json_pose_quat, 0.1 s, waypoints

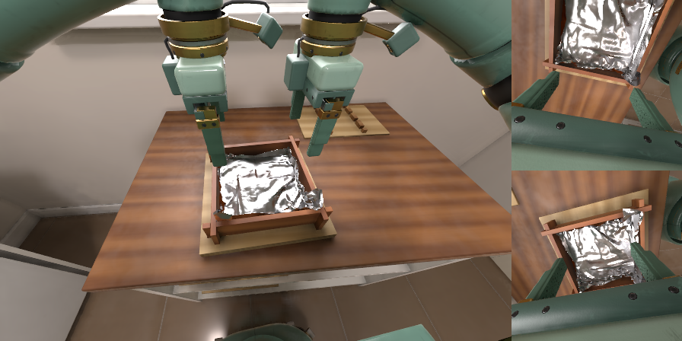R 480 -142 188, 0 0 -100, -100 3 0, 96. L 486 8 193, 0 0 -100, -100 3 0, 106. Base. Head -10 50. Camera 246 -13 375, 63 -11 -77, -17 -99 0
{"right": {"position": [0.480, -0.142, 0.188], "rotation": [0.001, -0.695, 0.719, 0.000], "gripper": 0.096}, "left": {"position": [0.486, 0.008, 0.193], "rotation": [0.000, 0.696, -0.718, 0.002], "gripper": 0.106}, "base": [0.000, 0.000, 0.000], "head": [-0.173, 0.873]}

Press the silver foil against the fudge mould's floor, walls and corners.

{"right": {"position": [0.472, -0.131, 0.128], "rotation": [-0.005, -0.695, 0.719, 0.003], "gripper": 0.066}, "left": {"position": [0.474, 0.000, 0.123], "rotation": [0.004, 0.696, -0.718, -0.003], "gripper": 0.066}, "head": [-0.170, 0.873]}
